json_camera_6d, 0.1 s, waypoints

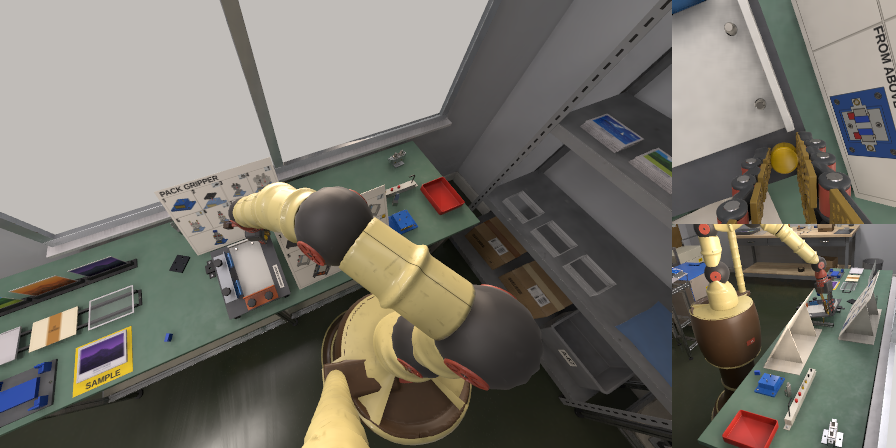R -281 51 921, -9 30 95, -10 -95 29, 21. Base. Camera 946, 0 -47 -88
{"arm": {"position": [-0.281, 0.051, 0.921], "rotation": [-0.991, 0.065, -0.117, -0.097, -0.952, 0.291], "gripper": 0.021}, "base": [0.000, 0.000, 0.000]}

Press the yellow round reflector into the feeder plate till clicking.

{"arm": {"position": [-0.280, 0.051, 0.921], "rotation": [-0.991, 0.065, -0.115, -0.096, -0.952, 0.290], "gripper": 0.000}, "base": [0.001, -0.001, 0.000]}
